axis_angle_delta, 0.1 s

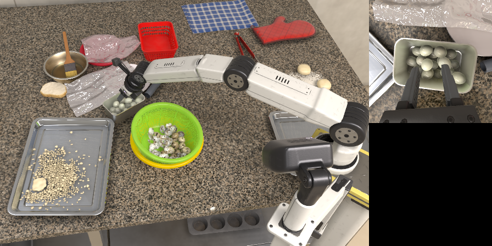R 829 93 96, 50 -1 -87, -2 -100 0, 31. Camera 105 828 1134, 35 -55 -76, -82 -57 5

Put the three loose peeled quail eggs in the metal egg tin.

position: -1.6 -4.4 1.9; rotation: -0.05 0.13 -0.99 3.5; gripper: 4.2
